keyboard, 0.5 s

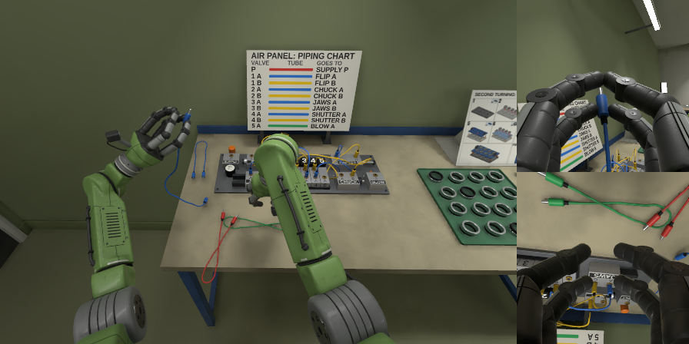R 22 582 463, -6 94 34, -98 0 -18, 21, tips 19 -19 147, 18 18 147, -18 19 146, -18 -19 147. L -189 340 508, 75 -52 41, 51 6 -86, 0, tips 18 6 146, 18 -6 146, -18 -12 146, -18 13 146. Base. Head 0 46. Camera 741, 0 72 70, 100 0 0

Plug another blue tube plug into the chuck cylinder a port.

R> x1 L> d15 r60 s4 i4 e6 l7
